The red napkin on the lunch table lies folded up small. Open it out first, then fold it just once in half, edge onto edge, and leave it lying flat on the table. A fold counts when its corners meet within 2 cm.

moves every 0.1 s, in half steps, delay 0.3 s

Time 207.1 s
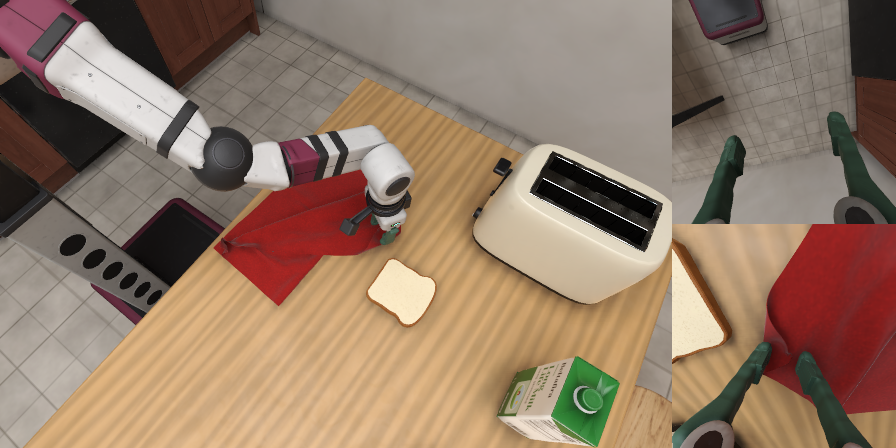C563 R523682337506600502464500593026e461608329 L391640515500600500419500558100e359604466

hold
hold
hold
hold
hold
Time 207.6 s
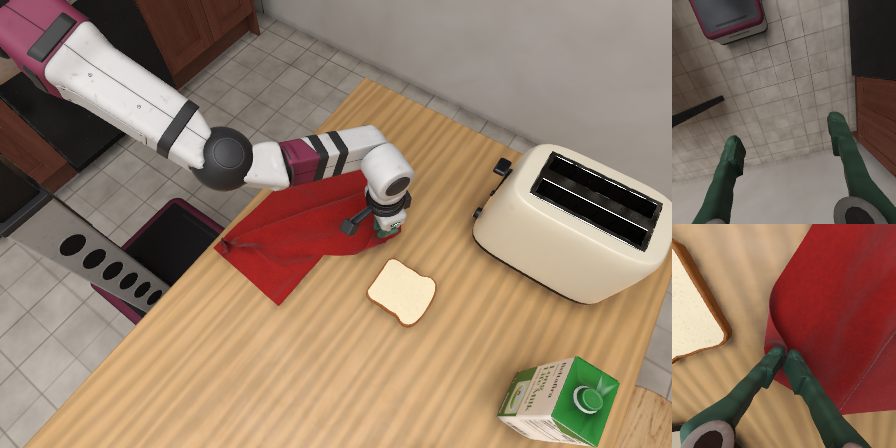C563 R523682337506600502464500593001e461608329 L391640515500600500419500558100e359604466

hold
hold
hold
hold
R503478500
R503458500
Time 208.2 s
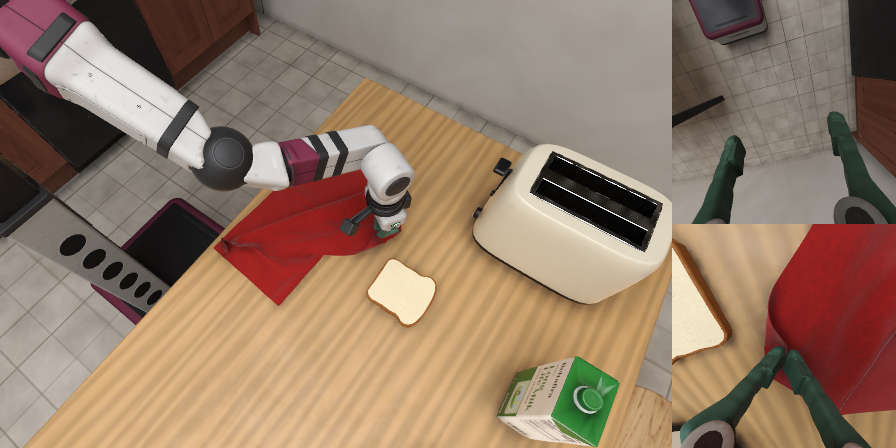C563 R523682337506600502464500593001e461608329 L391640515500600500419500558100e359604466

R500450500
R500450500
R502450499
R502456499
R500474500
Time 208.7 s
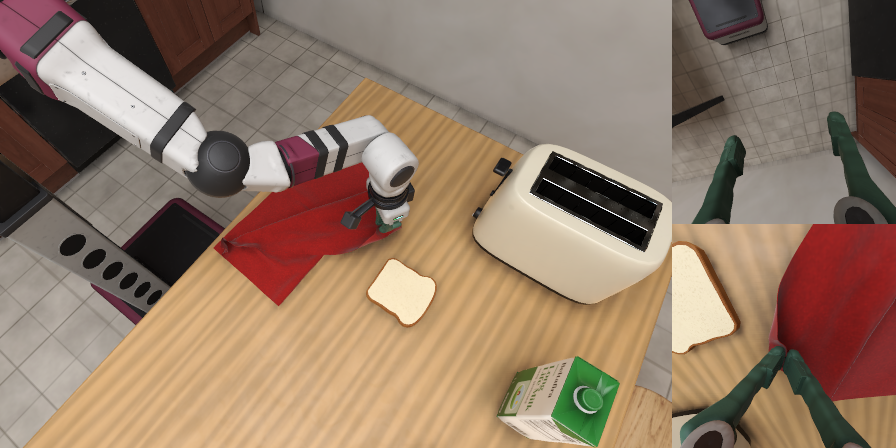C563 R523675337506600502464500593001e461604324 L391640515500600500419500558100e359604466

hold
hold
hold
hold
hold
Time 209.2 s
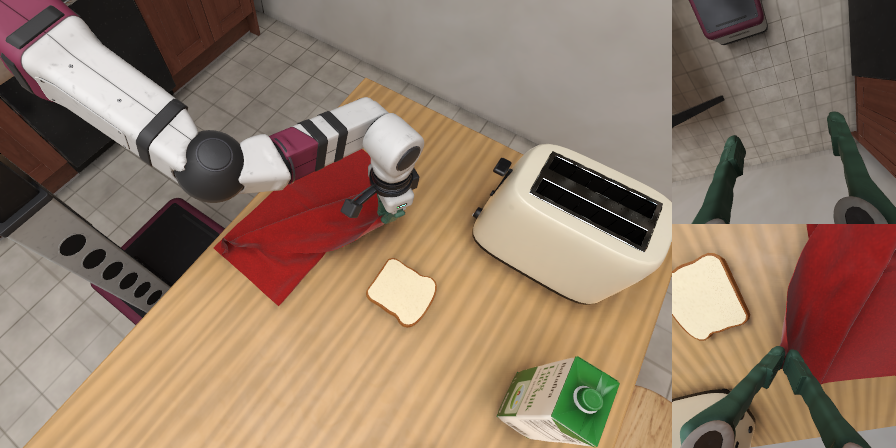C563 R523666337506600502464500593001e462598319 L391640515500600500419500558100e359604466

hold
hold
hold
hold
hold
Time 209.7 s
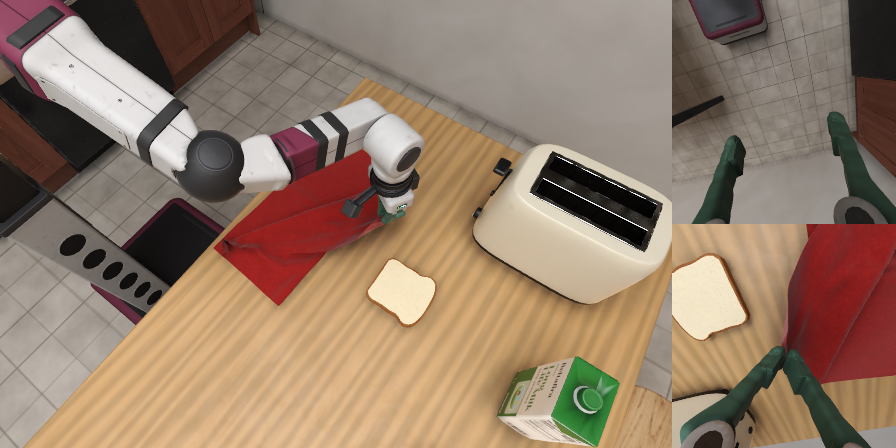C563 R523666337506600502464500593001e462598319 L391640515500600500419500558100e359604466

hold
hold
hold
hold
hold
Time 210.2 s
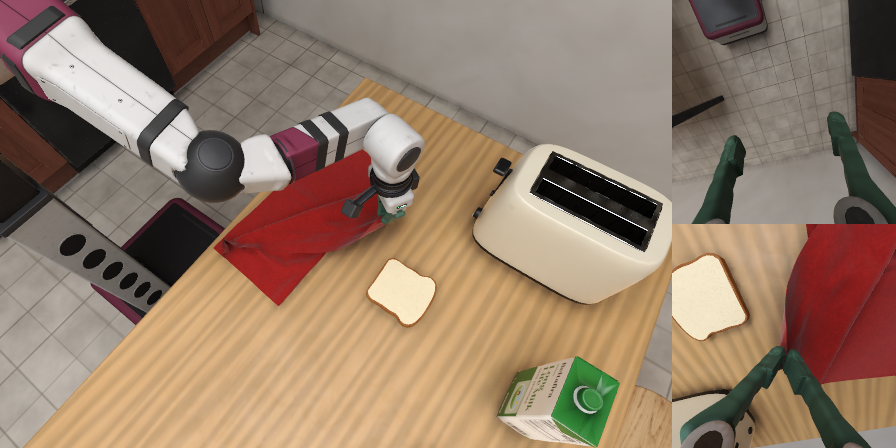C563 R523666337506600502464500593001e462598319 L391640515500600500419500558100e359604466

hold
hold
hold
hold
hold
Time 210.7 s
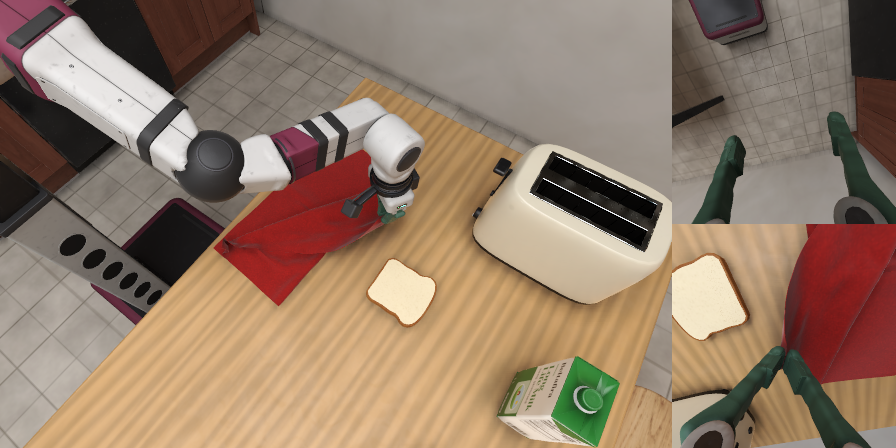C563 R523666337506600502464500593001e462598319 L391640515500600500419500558100e359604466

R497470512497500500500
R492442526493500500500
R488438534490502500500
R484446542490504497500
R483456553488504494500
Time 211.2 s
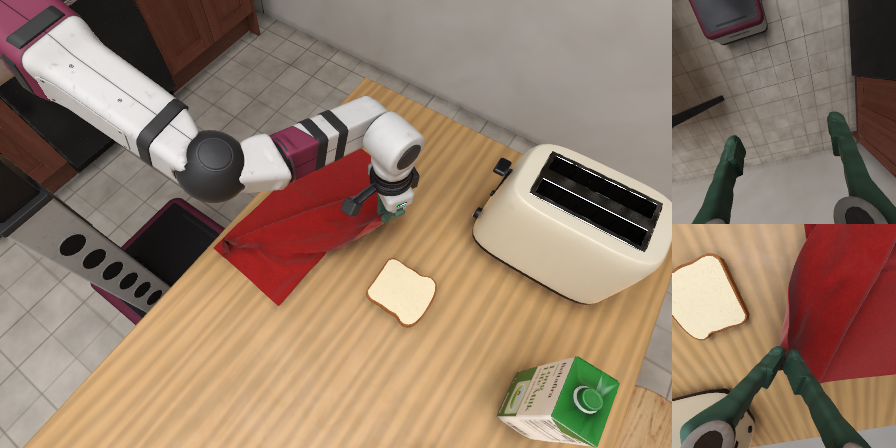C563 R523664339506600502464501593001e462596318 L392640515500600500419500558100e359604466

R480466563487504493500
R477476568485506494500
R476486571487506493500
R475502572493504488500
R473516573499500483500
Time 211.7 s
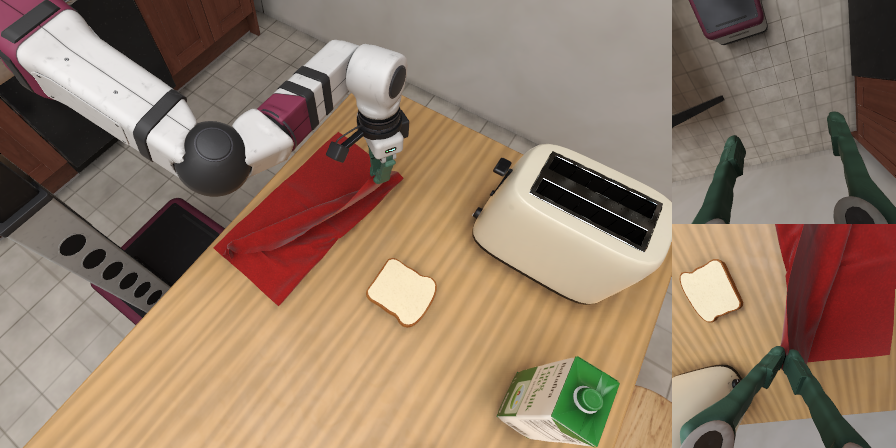C563 R519650351510599490467513594001e464594319 L391640515500600500419500558100e359604466

R472526569503498480500
R474532565503498478500
R477538563497498480500
R480540556491498484500
R484536542484502492500
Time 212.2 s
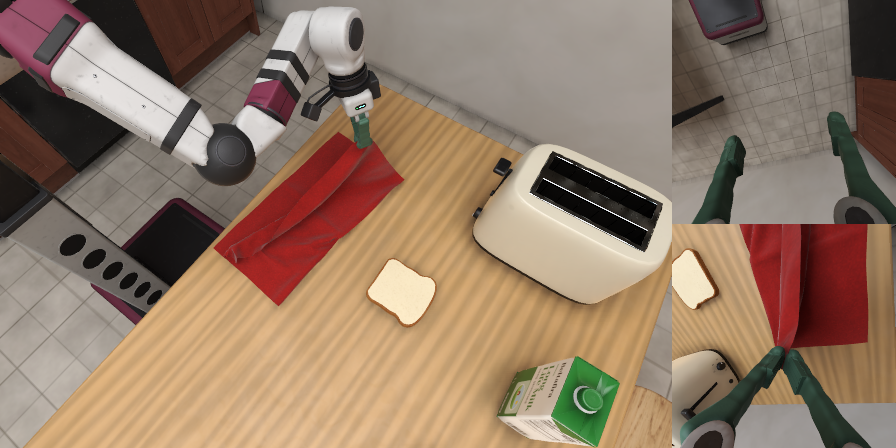C563 R512651371523596485472521594001e459613334 L391640515500600500419500558100e359604466

R489532531480504497500
R491528524480504503500
R491528522481506505500
R491530522482510506500
R491534522482512509500
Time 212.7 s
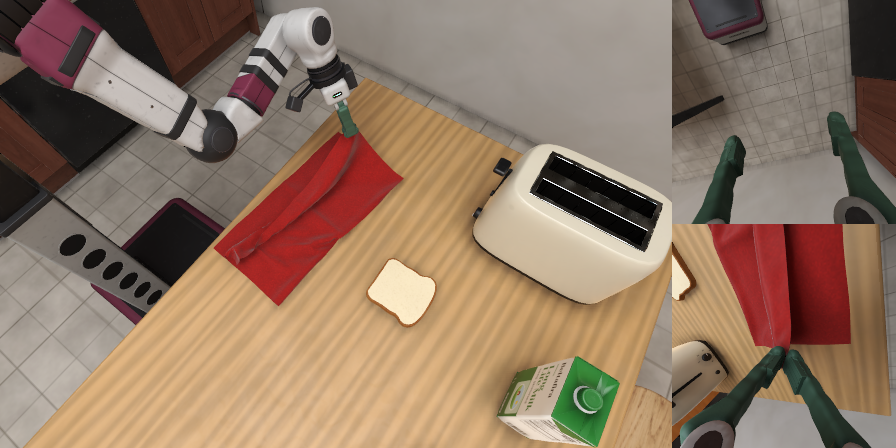C563 R507661385534591476475533591001e447627357 L391640515500600500419500558100e359604466

R493534520483512511500
R493530520484510509500
R494518512492508506500
R498506504498502501500
hold
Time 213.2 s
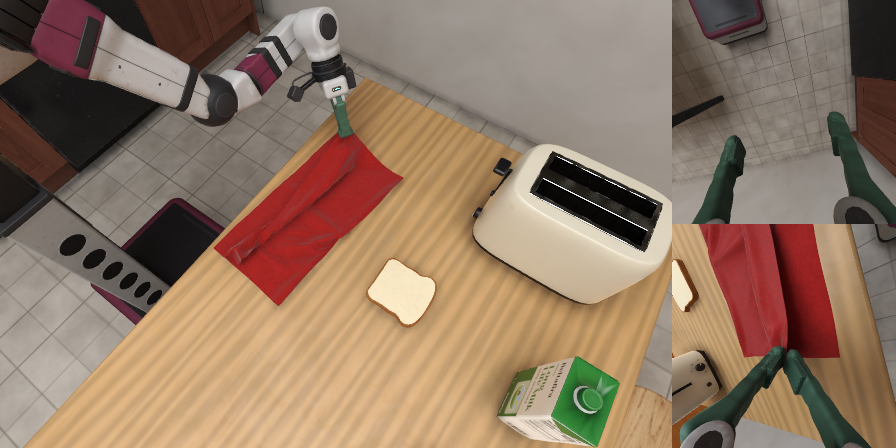C563 R504669391523587457480548586001e446624375 L391640515500600500419500558100e359604466

hold
hold
hold
hold
hold
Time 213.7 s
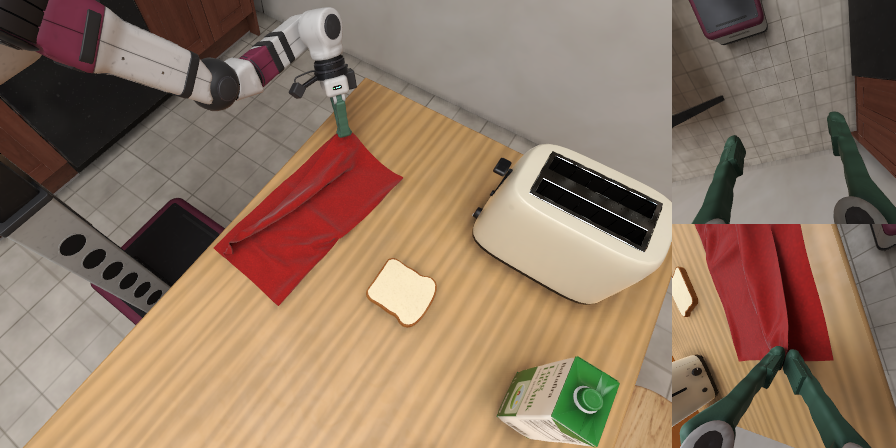C563 R504672392520586453481551584001e446622379 L391640515500600500419500558100e359604466

hold
hold
hold
hold
hold
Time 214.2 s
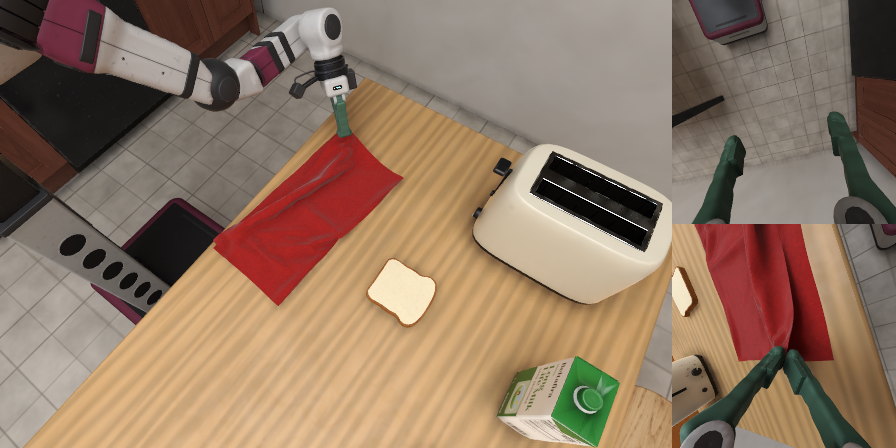C563 R504672392520586453481550584001e446622379 L391640515500600500419500558100e359604466

hold
hold
hold
hold
hold
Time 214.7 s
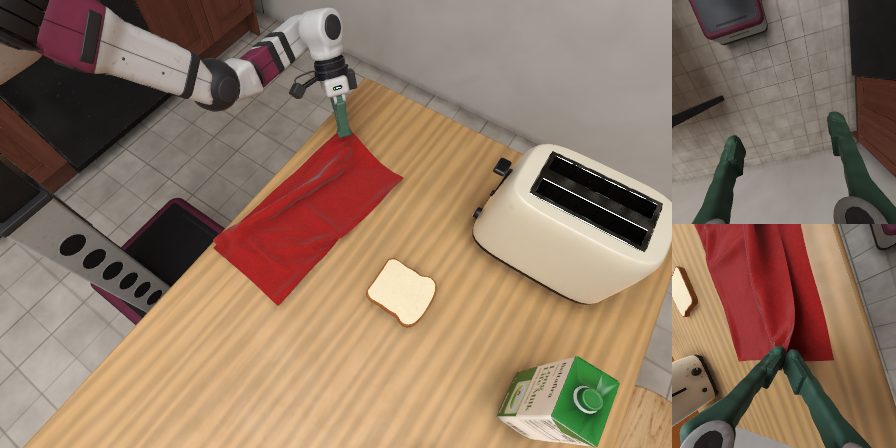C563 R504672392520586453481550584001e446622379 L391640515500600500419500558100e359604466

R500502503
R495508514497502502500
R489514526494502502500
R490520530
R492524529497500500500
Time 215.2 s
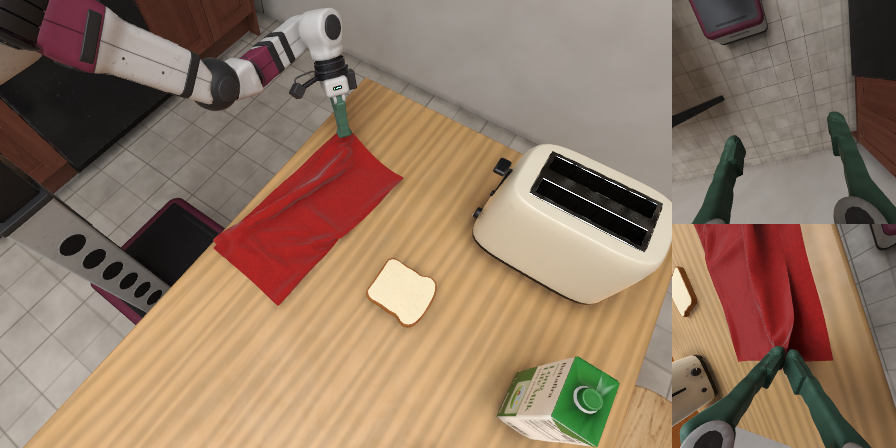C563 R503673393519586452481551584001e446621381 L391640515500600500419500558100e359604466

R493528523
R495528519502500499500
R497518510
R498506504
hold
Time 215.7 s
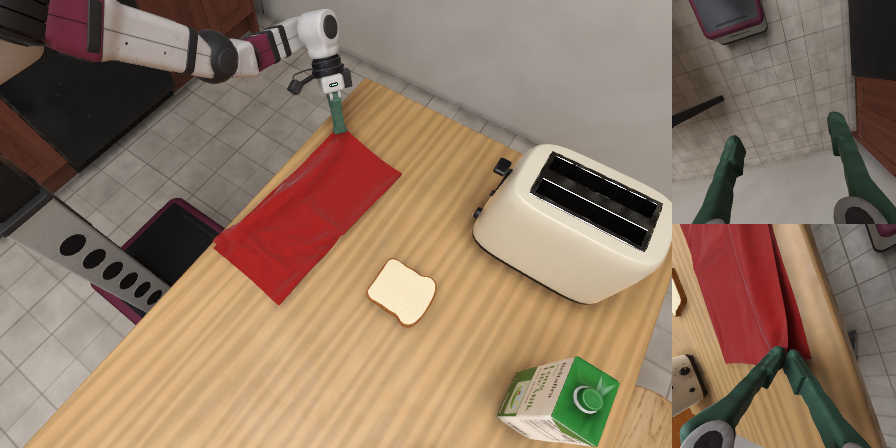C563 R501679400519584449482554582001e446617390 L391640515500600500419500558100e359604466

hold
hold
hold
hold
hold
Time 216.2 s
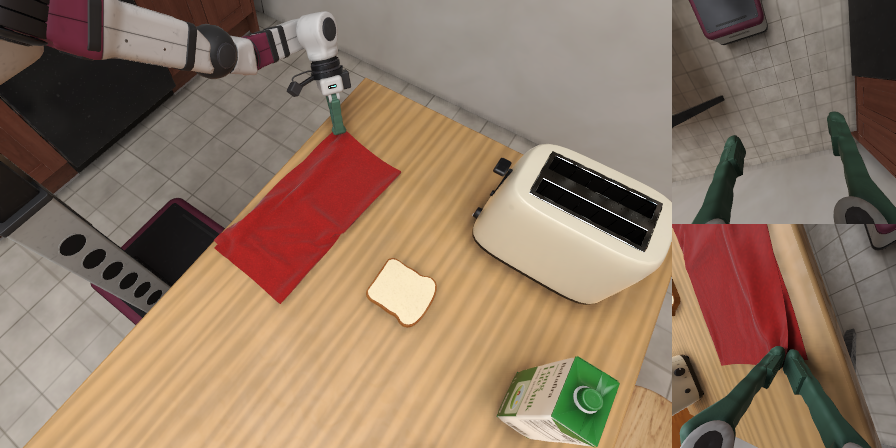C563 R501680401519584450482553583001e445616392 L391640515500600500419500558100e359604466

hold
hold
hold
hold
hold
hold
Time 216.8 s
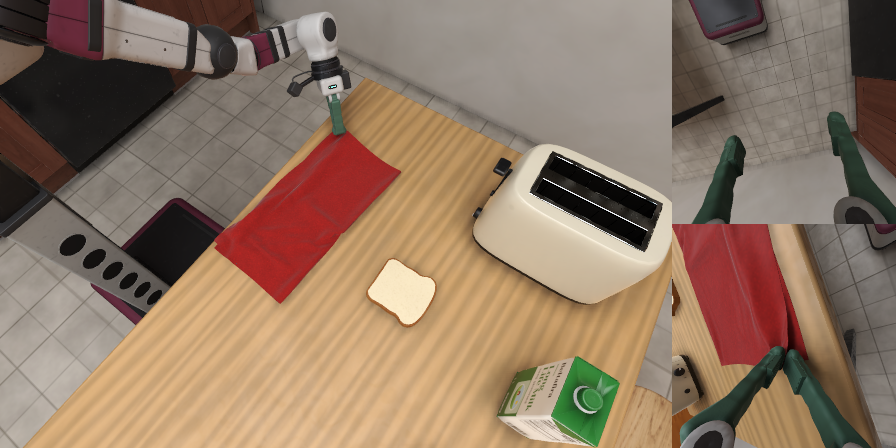C563 R501680401519584450482553583001e445616392 L391640515500600500419500558100e359604466

hold
hold
hold
R495500504
R492500506
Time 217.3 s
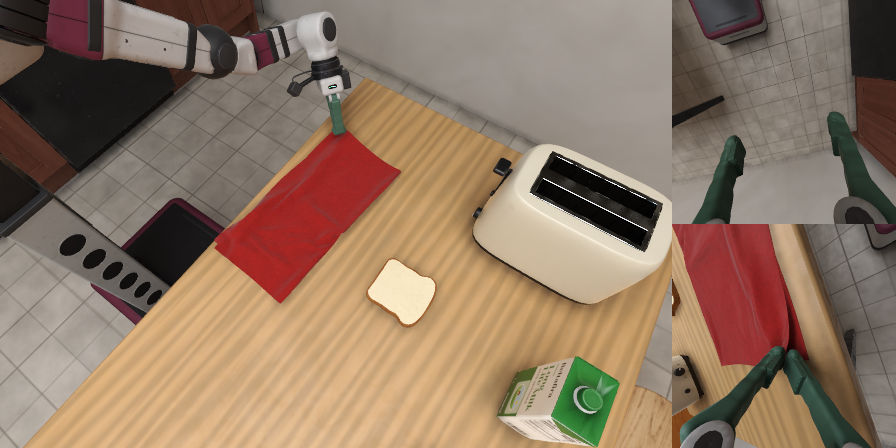C563 R501680401519584450482553583001e445616392 L391640515500600500419500558100e359604466

R494500505
R498498501500500500513
hold
hold
hold
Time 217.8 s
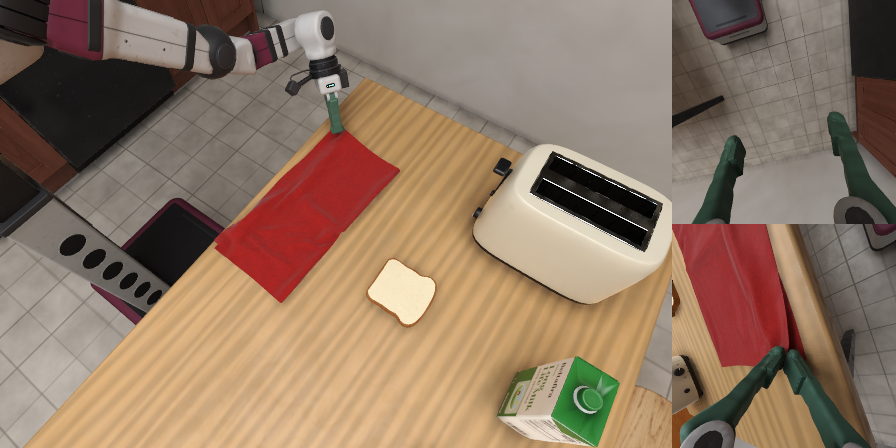C563 R500680402519584450482553583001e445616392 L391640515500600500419500558100e359604466

R501500502
hold
R498498501
R496490505
R496478511
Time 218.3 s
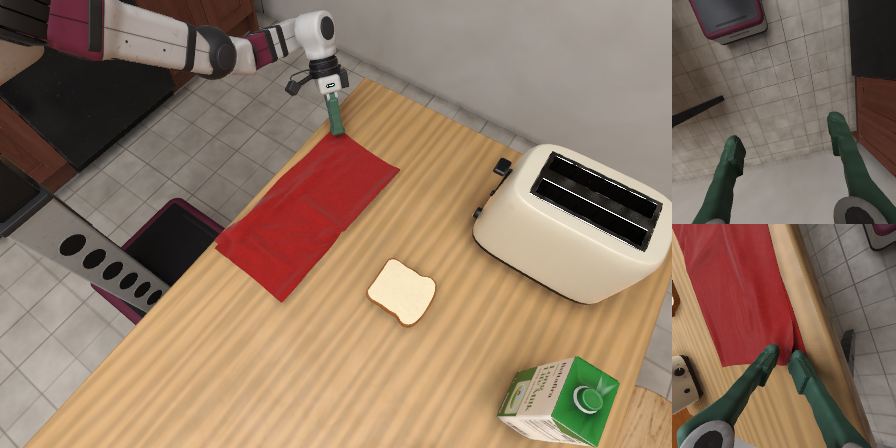C563 R500680402519584450482553583014e445616392 L391640515500600500419500558100e359604466

R494464515
R493452518
R495440514500500500500
R496438508
R498462501
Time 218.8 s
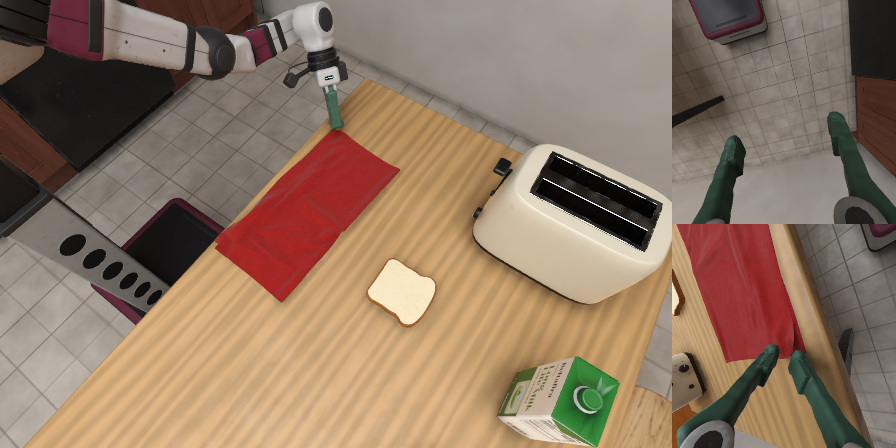C563 R499675404519585450482553583014e444617392 L391640515500600500419500558100e359604466

R500488497
hold
R500500500
R500502500503500500486
R499512496515500506500
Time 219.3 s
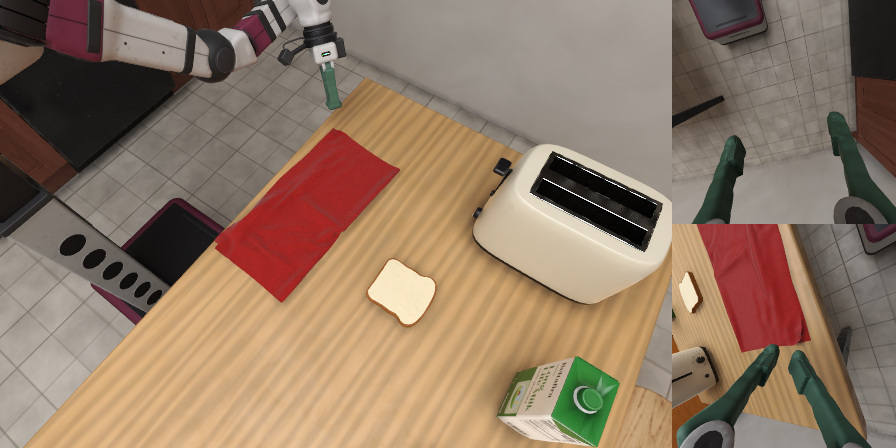C563 R498664406519585450482553583014e444617391 L391640515500600500419500558100e359604466

R500526490527500512500
R502532489534500515500
R502534489535500513500
R502532489535500513500
R500530490534498515500
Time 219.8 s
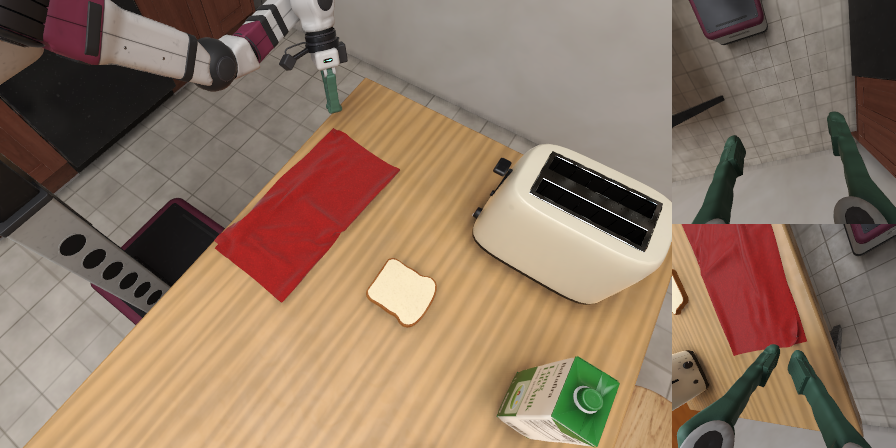C563 R498667405515590460480543588010e445620386 L391640515500600500419500558100e359604466

R501530492534498515500
R501528492533500513500
R500516493520500510500
R499506498508500504500
hold
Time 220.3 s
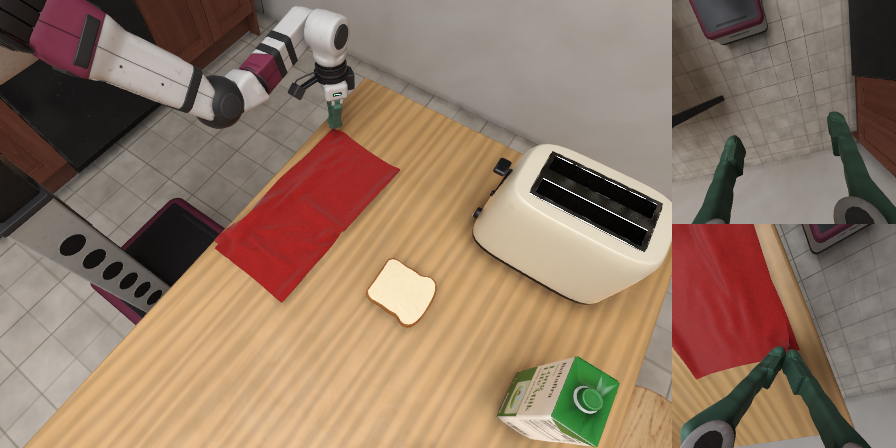C563 R498676402503600491475510596000e449624369 L391640515500600500419500558100e359604466

hold
R500500500
R502504499
R502508499
R499512498
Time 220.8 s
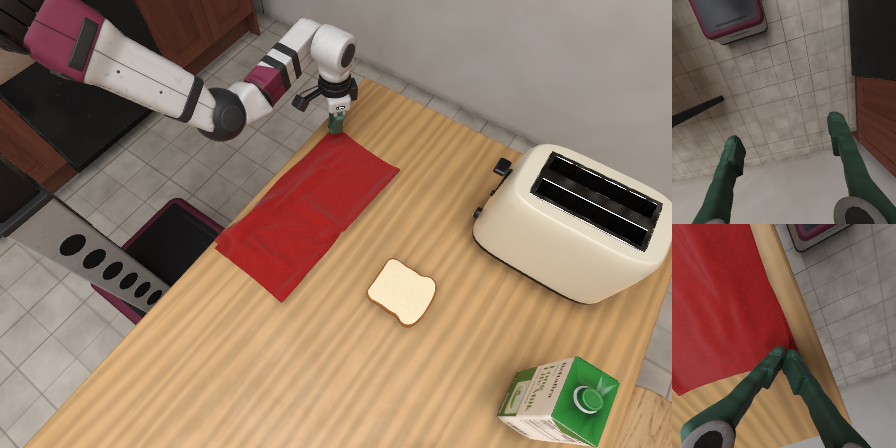C563 R498678402499600500475499597000e450624364 L391640515500600500419500558100e359604466

R499510498
R501508494
R502508493
R504508492
R502508493
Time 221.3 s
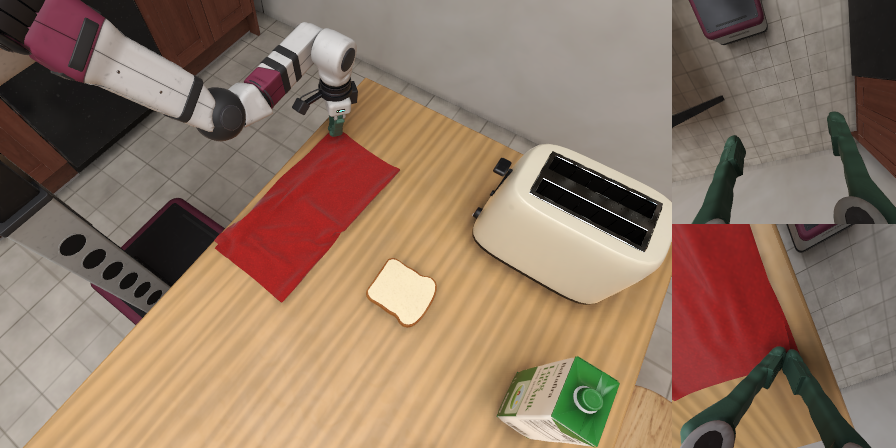C563 R498680402499600500475499597000e450624364 L391640515500600500419500558100e359604466

R501508494
R500508497
R499508498
R500508500
hold
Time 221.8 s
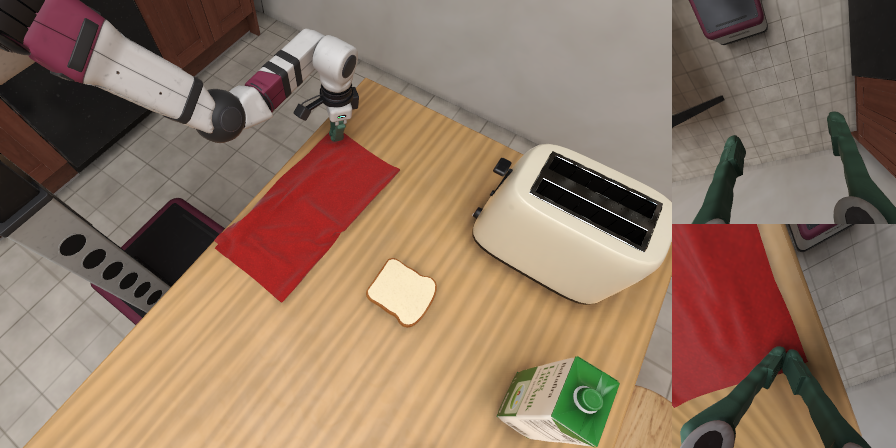C563 R499683400499600500475499597000e450624363 L391640515500600500419500558100e359604466

R500500500
hold
hold
hold
hold
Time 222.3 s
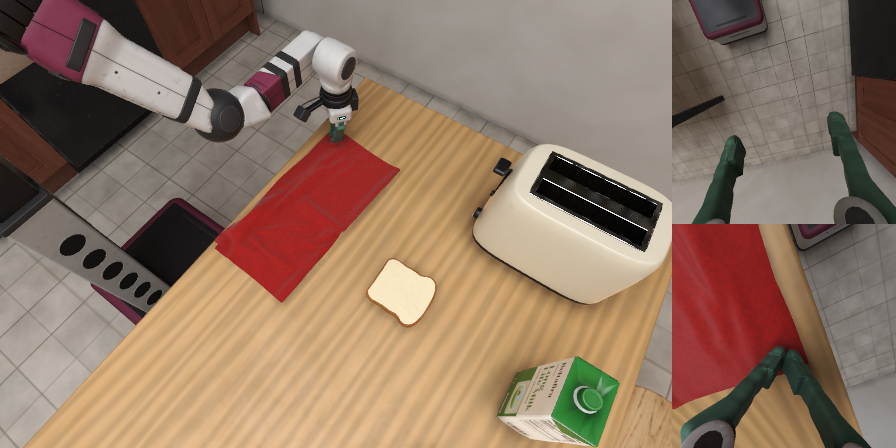C563 R499683400499600500475499597000e450624363 L391640515500600500419500558100e359604466

hold
R498500497
R496498498498498501500
R495498504
R494498512
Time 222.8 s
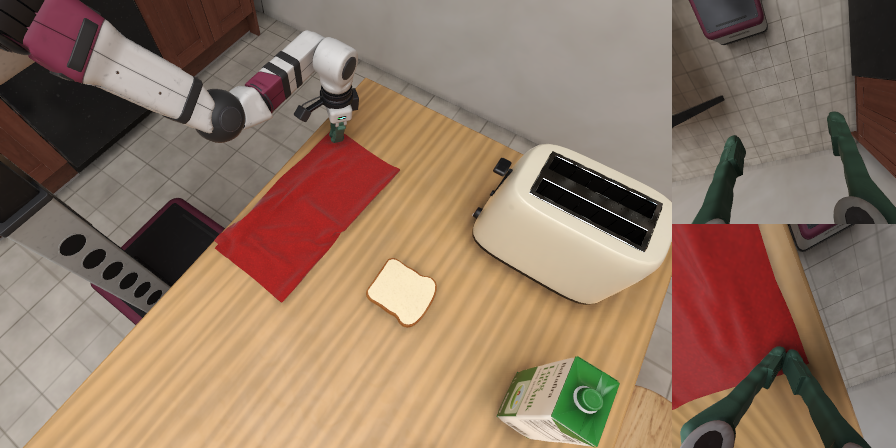C563 R499683400499600500475499597000e450624363 L391640515500600500419500558100e359604466

R495500516
R496500518
R495500519
R493500518
R495496516
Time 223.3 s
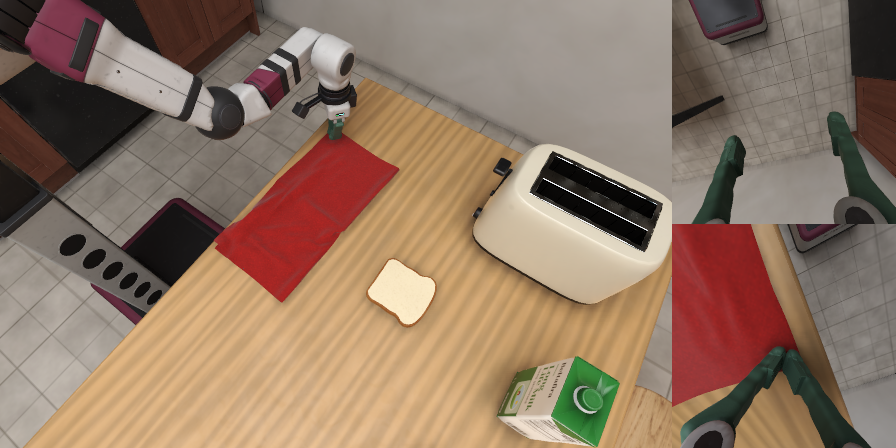C563 R498683402498600500475500597000e449624365 L391640515500600500419500558100e359604466

R497490515
R497478512
R498464507
R500448503
R500442500
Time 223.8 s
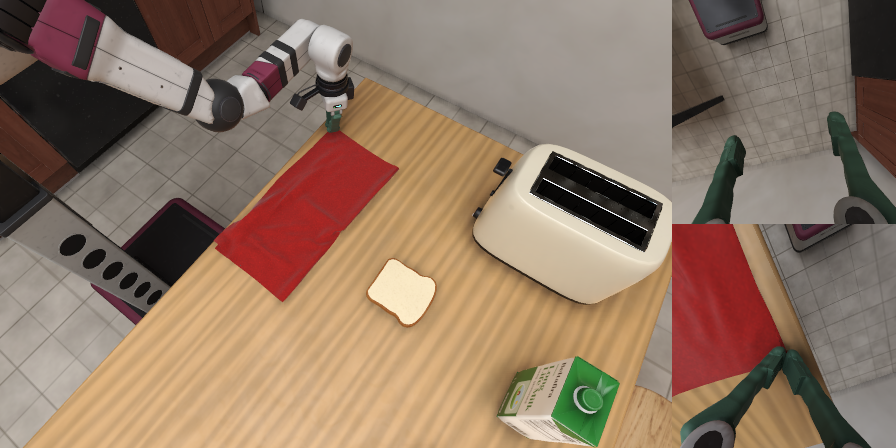C563 R496681407498600500474500597000e449624369 L391640515500600500419500558100e359604466

R499464498
R499488498500500500500
hold
hold
R479498466500502500500
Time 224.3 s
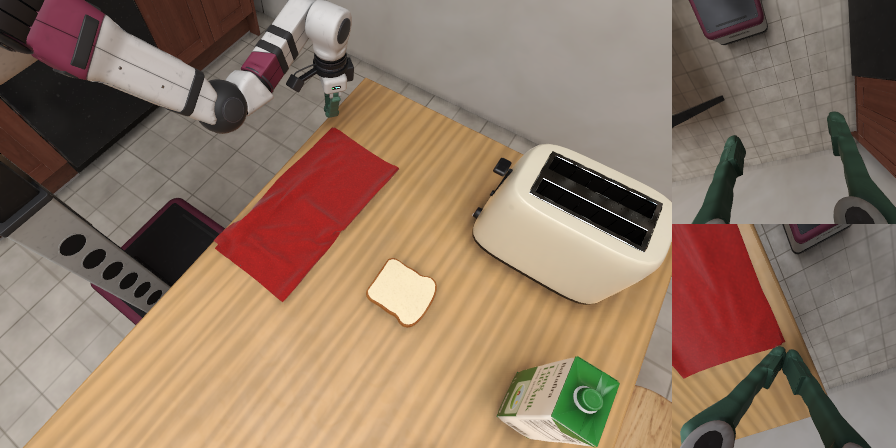C563 R496670407499600500474500597000e451623367 L391640515500600500419500558100e359604466

R458492432
R448492416500502500500
R447494414500504500500
R448498416
R448498419498502501500
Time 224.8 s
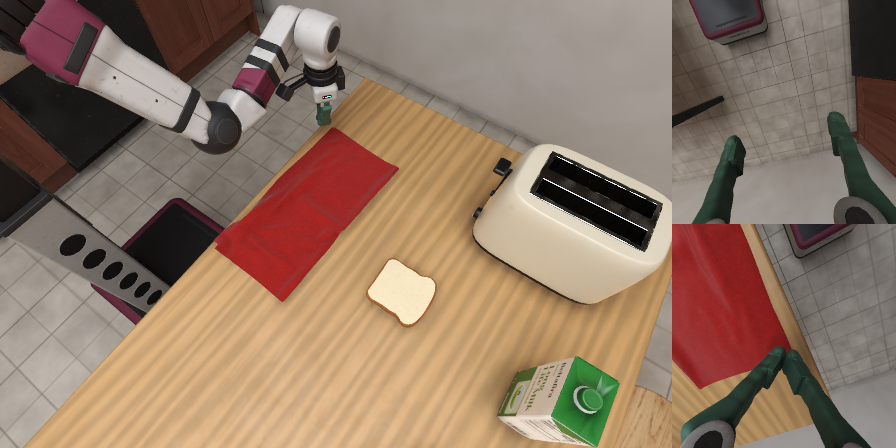C563 R491669398500600500476500597000e448626358 L391640515500600500419500558100e359604466

R448500419498502501500
R445500418498504501500
R445500418499508506500
R445502418500512507500
R444504420500516510500
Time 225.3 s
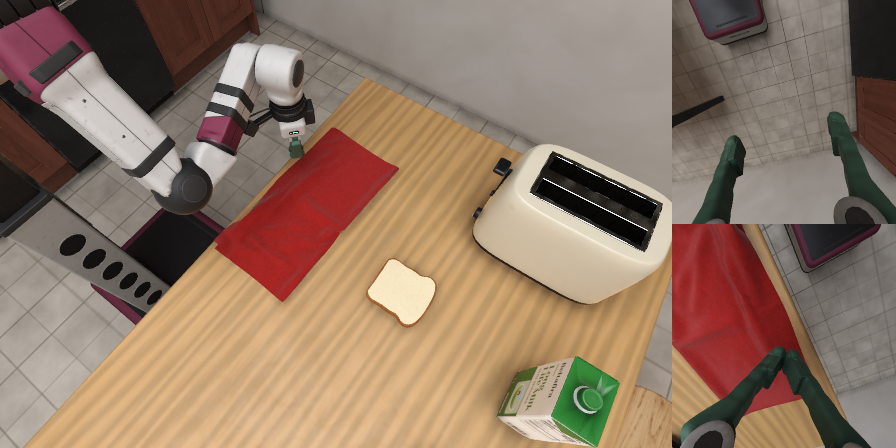C563 R476668375501600499478501598000e440627330 L391640515500600500419500558100e359604466

R443506422498520511500
R443508422500520513500
R445510421501520512500
R445512421500522510500
R447512427500520510500
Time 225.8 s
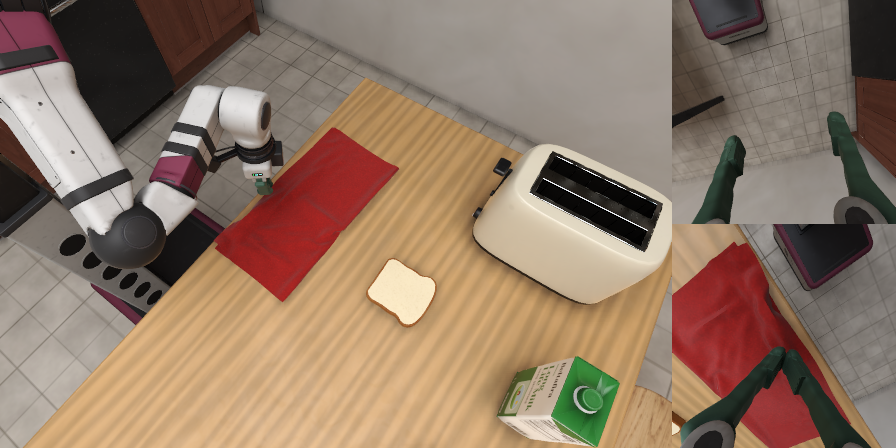C563 R461669353494600499493500600000e433612303 L391640515500600500419500558100e359604466

R467506457500512507500
R490502487
R500500500
hold
R498504501
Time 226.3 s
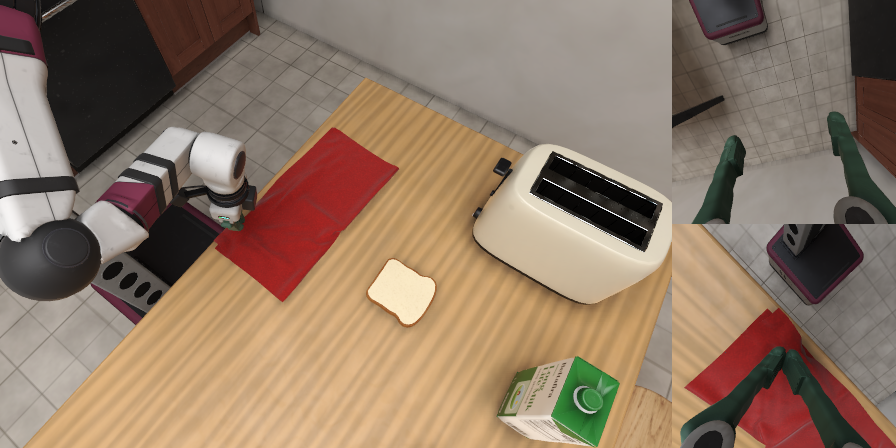C563 R449672336486599501509500600000e427592288 L391640515500600500419500558100e359604466

R494522509
R489540518
R488538517
R490526510
R495514504
